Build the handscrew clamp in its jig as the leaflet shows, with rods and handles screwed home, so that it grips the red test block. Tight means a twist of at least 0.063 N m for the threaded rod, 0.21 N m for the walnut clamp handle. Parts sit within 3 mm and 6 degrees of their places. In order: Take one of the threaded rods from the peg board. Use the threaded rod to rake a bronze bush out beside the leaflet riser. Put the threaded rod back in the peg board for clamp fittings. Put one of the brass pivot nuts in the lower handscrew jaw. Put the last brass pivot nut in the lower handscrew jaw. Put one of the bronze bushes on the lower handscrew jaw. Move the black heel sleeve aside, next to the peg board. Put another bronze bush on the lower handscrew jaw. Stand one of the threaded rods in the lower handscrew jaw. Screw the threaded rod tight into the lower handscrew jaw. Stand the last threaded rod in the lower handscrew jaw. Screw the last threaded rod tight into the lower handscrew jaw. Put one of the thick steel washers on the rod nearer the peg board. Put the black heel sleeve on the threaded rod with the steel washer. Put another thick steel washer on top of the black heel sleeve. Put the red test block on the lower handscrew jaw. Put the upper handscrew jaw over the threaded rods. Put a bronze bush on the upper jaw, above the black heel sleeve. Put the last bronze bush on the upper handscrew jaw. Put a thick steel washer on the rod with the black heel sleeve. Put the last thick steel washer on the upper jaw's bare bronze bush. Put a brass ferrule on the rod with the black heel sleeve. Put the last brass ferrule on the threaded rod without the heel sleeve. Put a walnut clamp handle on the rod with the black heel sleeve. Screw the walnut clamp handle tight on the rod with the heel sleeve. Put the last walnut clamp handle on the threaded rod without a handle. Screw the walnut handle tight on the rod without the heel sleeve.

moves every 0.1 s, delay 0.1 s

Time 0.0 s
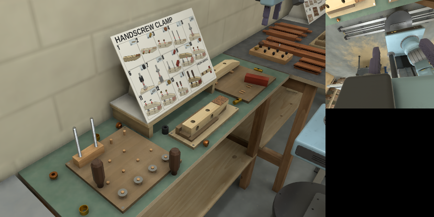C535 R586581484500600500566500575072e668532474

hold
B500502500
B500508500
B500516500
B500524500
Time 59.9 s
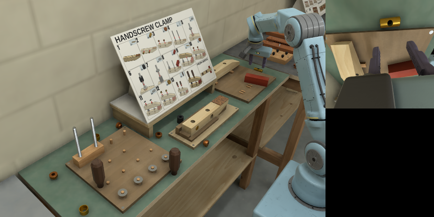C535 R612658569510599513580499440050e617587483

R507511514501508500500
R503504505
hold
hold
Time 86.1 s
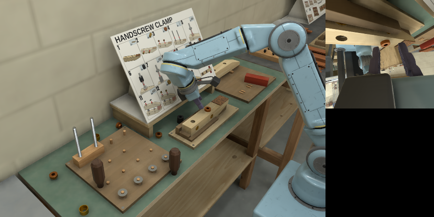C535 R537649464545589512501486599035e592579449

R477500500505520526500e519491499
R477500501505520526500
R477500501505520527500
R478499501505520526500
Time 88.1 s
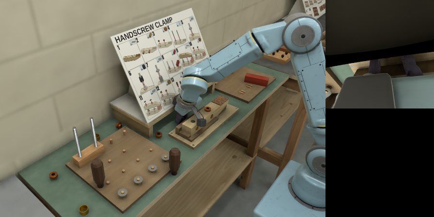C535 R518666466477595520566500575035e599574446

R500500501500500500465
hold
R500500500
hold
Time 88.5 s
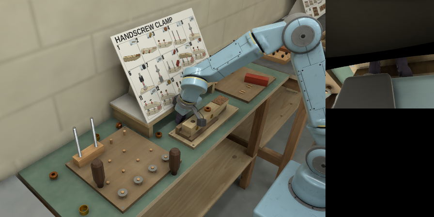C535 R518666466477595520566500575023e599574446

hold
hold
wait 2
R499485496
R498471490
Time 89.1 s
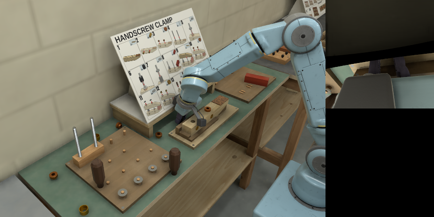C535 R518666466477595520566500575022e599574446

R497463479
R494464468
R493470463
R493481463
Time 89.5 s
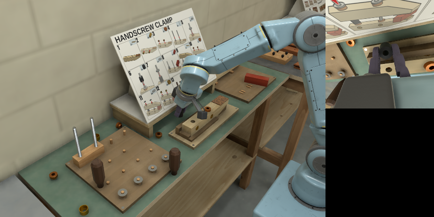C535 R516651457477595520566500575022e603571440

R494496462
R494511462
R493524463
R494533465
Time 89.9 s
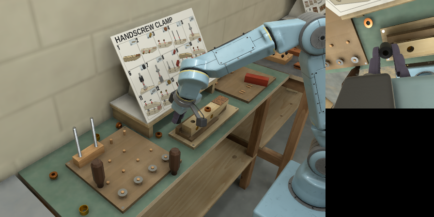C535 R513650438477595520566500575022e599571434

R496534474
R498530485
R499520494
R499510498e494503504
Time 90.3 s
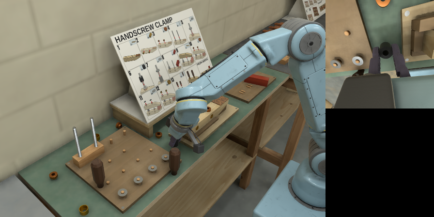C535 R511663429477595520566500575022e593574432

R500505500
R501505500
hold
R500502500
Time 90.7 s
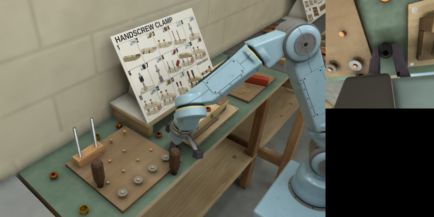C535 R511666428477595520566500575022e591575433

hold
hold
R500502500500500500514
R500502500500500500506
hold
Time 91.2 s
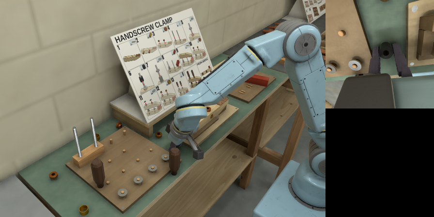C535 R511667428477595520566500575028e591575433

hold
R499499500500500500507
R498499499
R496492501
R492480508
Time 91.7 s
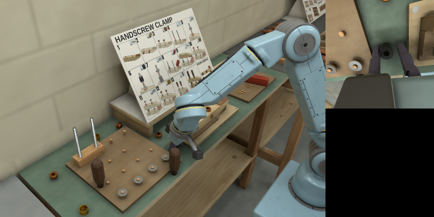C535 R510667428477595520566500575035e591575433

R484476519
R474483530
R471494533
R477505527
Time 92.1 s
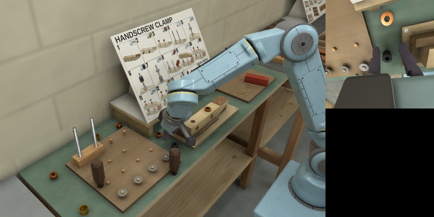C535 R503658436477595520566500575035e590576436

R486508517
R494504507
hold
hold
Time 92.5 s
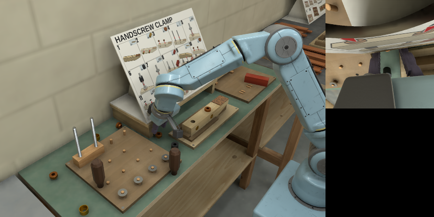C535 R497660444477595520566500575035e584580440

hold
R501508499
R502514499
R501513499
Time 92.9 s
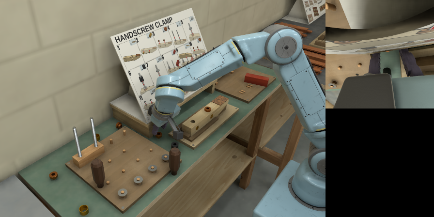C535 R497663444477595520566500575035e584581440

R501508500
R501505501
R501503501
hold
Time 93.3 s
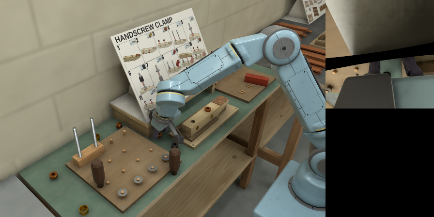C535 R498666444477595520566500575035e583581441

R500500500
R500500500500500500465
hold
R500500500
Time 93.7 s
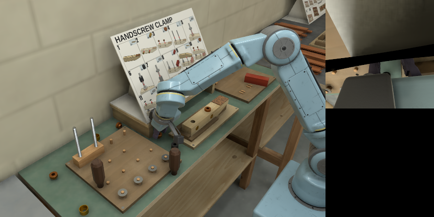C535 R498666444477595520566500575023e583581441

hold
hold
hold
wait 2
R502488500
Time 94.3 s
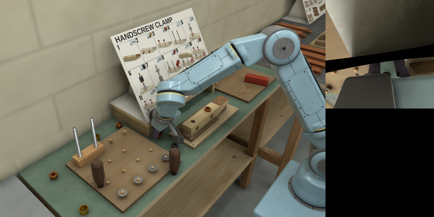C535 R498666444477595520566500575022e583581441

R505475501
R516468503
R528469506
R534472506
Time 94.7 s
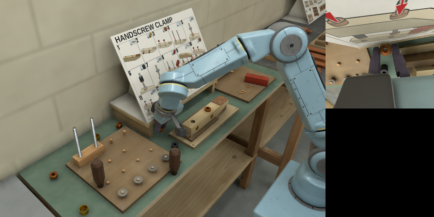C535 R501657445477595520566500575022e589577439

R535477506
R538485507
R541492507
R534502506
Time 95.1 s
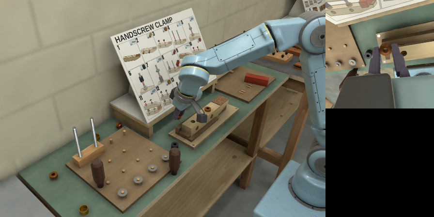C535 R517647447477595520566500575022e605569435

R523509504500500499500
R511508502
hold
hold
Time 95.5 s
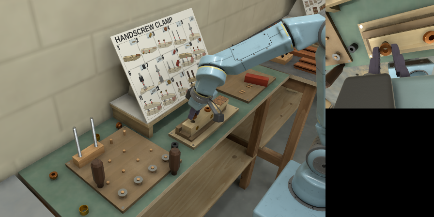C535 R527649449477595520566500575022e614567432

hold
R499504500499500499500
R499509501
R499510501499500499500
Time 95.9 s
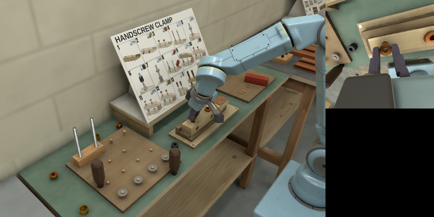C535 R527650449478596519566500575022e613567432

R500507500
R500507500
R500507500
R500505500
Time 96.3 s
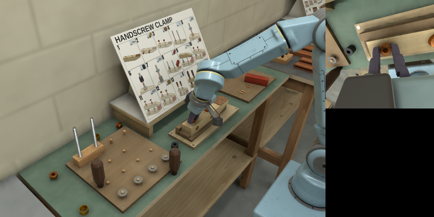C535 R527654449479596519566500575022e611567434

hold
hold
R500503500500500500514
R500503500500500500506
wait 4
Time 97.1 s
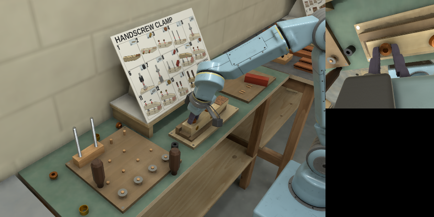C535 R527654449478596519566500575022e611567434

hold
hold
R500503499499500500507
R499503498
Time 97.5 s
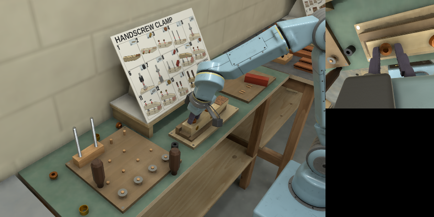C535 R527654449478596519566500575028e611567434

R499492498
R500473500
R500467500500500500500
R499482500
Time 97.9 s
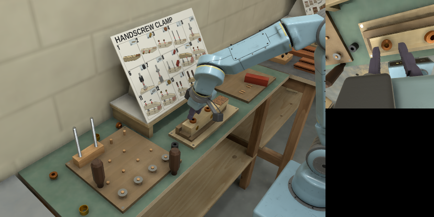C535 R527645449478596519566500575035e614566431

R499497500
hold
hold
B500503500
B500512500
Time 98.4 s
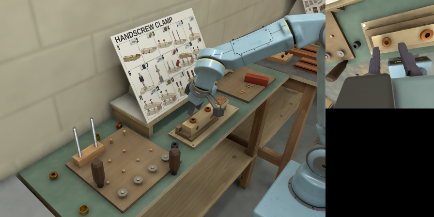C535 R527644449479596518566500575035e614566431

B500524500
B500536501
B500545501
B500553501
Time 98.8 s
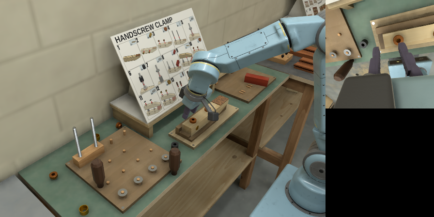C535 R520644441478596518566500575035e608566424

B500558501
B500561501
B500560501
B500558501
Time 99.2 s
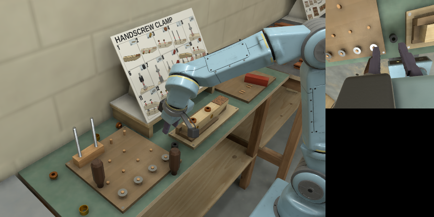C535 R504644422478596518566500576035e591566405

B500551501
B500543500
B500534500
B500523500
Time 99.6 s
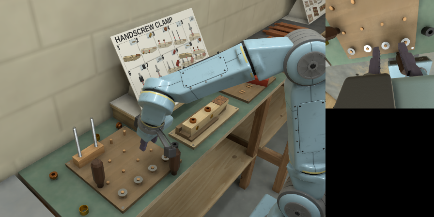C535 R488644404479596518565500576035e576566388

B500510500
hold
hold
hold
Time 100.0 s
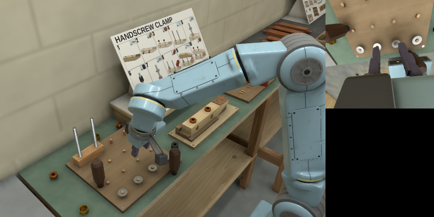C535 R484644400479596518565500576035e572566383

hold
R485492509499489496489
R470483517498477493500
R463481522497473491500
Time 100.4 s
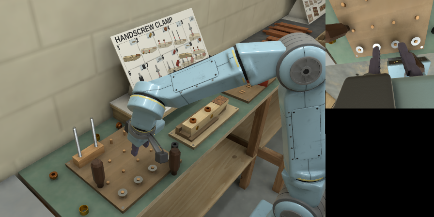C535 R482642401479596517560499580035e570567386

R465480521498473492500
R465481521498474492500
R467481520498474492500
R470484518498477493500
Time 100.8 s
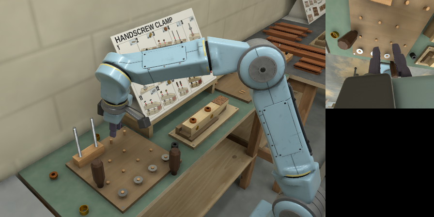C535 R467634411488599506524497597024e554575398

R474486516498481494500
R476487515499482495500
R480495513499485496500
R483502511499487496500
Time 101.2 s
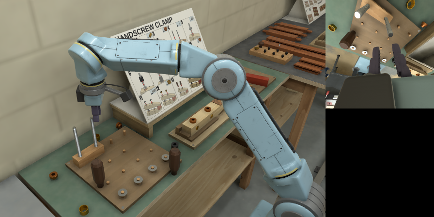C535 R454627419497600501490499599024e534590405

R490505507500492497500
hold
R500499500
hold
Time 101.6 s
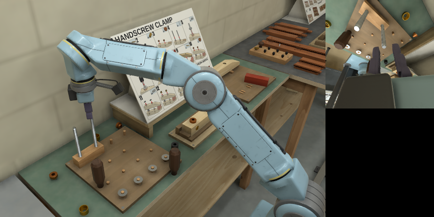C535 R451628421500600500480500598024e529594405

hold
hold
hold
R502507500
R504515500499500500500
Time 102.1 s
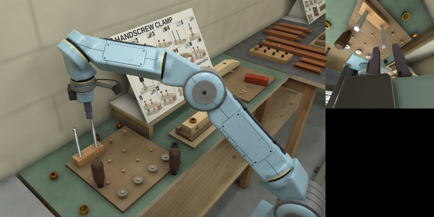C535 R451628422500600500480500598024e529594405

R504519501
R501519501
R500514500
R500509500
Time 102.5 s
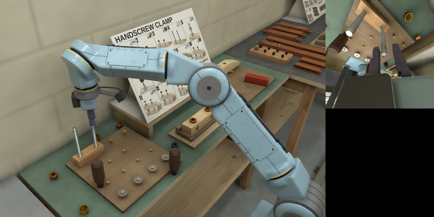C535 R452635422500600499480501598024e532593407

R500505502
hold
R500501502
R500500501500500500476
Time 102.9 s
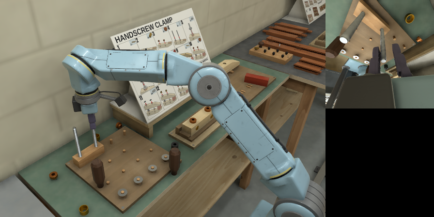C535 R452638422500600499480501598024e532593408

hold
hold
hold
hold
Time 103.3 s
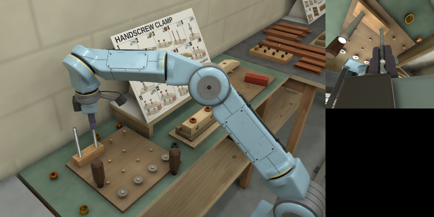C535 R452638423500600499480501598009e532593408

hold
hold
hold
R500486500
R502473500
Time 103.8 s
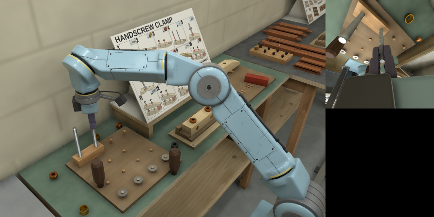C535 R452638423500600500480500598008e532593408

R512473503500496500500
R524480507500491500500
R538486512500487500500
R547492514500483500500e548472508
